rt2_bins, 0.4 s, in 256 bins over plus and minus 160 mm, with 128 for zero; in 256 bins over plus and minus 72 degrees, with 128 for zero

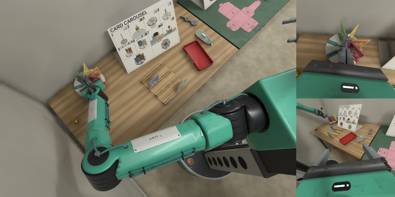R 400 -342 1037, 34 87 -35, 92 -39 -5, 110. L 513 707 891, 73 24 -64, 31 -95 0, 2. Base. Camera 45 525 1767, 31 -10 -95, -32 -95 0

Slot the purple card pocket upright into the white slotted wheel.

0 128 128 128 128 128 128 0 130 122 128 128 128 144 254 128 128 128
